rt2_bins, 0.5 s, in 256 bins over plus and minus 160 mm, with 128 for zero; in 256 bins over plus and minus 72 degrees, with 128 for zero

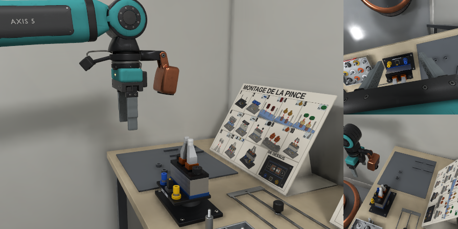R 471 -57 224, 0 1 -100, 17 98 1, 80. Camera 221 -653 364, 52 83 -19, 85 -53 -1

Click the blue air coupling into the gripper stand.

1 128 128 128 128 128 128 69
